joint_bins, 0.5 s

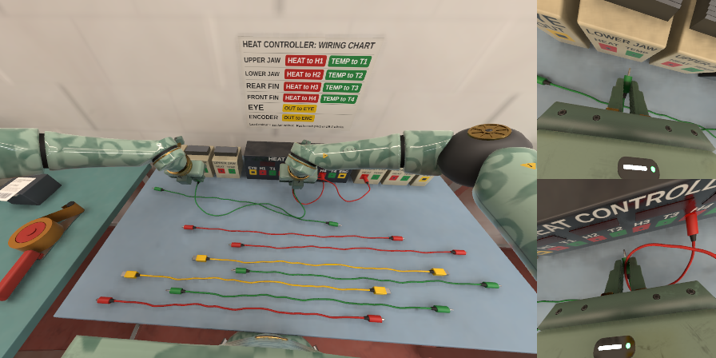R joints 95 16 -114 86 -137 70 -116, 574 -62 55, 43 1 -90, 0 -100 0, 13. L joints 101 47 -123 95 -128 52 -130, 575 288 53, 43 -1 -90, 1 -100 2, 12. Torso joints 349. Base. Camera 141 5 535, 68 4 -73, 6 -100 0

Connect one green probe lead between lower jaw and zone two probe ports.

124 119 132 97 142 120 107 1 122 118 132 107 139 122 118 0 128 128 128 128
